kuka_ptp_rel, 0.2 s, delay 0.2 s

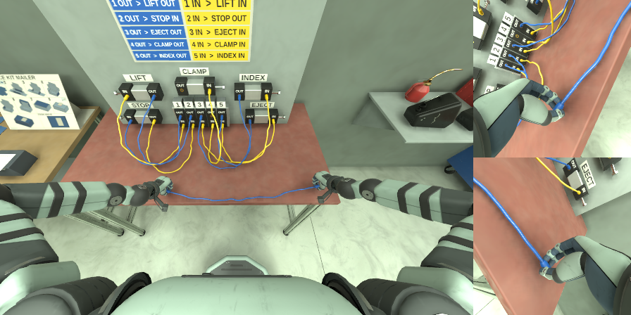R joints 95 67 38 103 7 23 -84, 472 -364 846, 4 -13 -99, 97 23 1, 9, tips 12 26 105, 20 48 105, 5 47 106, -8 35 48. L joints 99 61 31 112 3 33 -82, 446 306 847, 5 14 -99, -96 29 0, 9, tips 12 -27 105, 20 -48 105, 6 -48 105, -8 -35 48. Torso joints 822. Base. Head 0 54. Camera 127 0 1546, 58 0 -81, 0 -100 0

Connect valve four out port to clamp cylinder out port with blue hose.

R: PTP_REL {A1 2.47, A2 0.14, A3 -0.17, A4 3.30, A5 3.10, A6 4.60, A7 -0.12}
R: GRIP(0.0)
R: SET_thumb({thumb_x 0.8, thumb_y 4.9, thumb_z -2.0})
R: SET_index({index_x -1.0, index_y -1.8, index_z -1.0})
R: SET_middle({middle_x -0.5, middle_y -1.2, middle_z -1.3})
R: SET_ring({ring_x -1.0, ring_y 0.8, ring_z -0.7})
L: PTP_REL {A1 2.15, A2 -0.11, A3 -0.16, A4 2.97, A5 2.51, A6 4.18, A7 0.26}
L: GRIP(0.0)
L: SET_thumb({thumb_x 1.3, thumb_y -7.2, thumb_z -3.3})
L: SET_index({index_x -0.2, index_y 2.2, index_z -1.1})
L: SET_middle({middle_x -0.2, middle_y 3.2, middle_z -1.9})
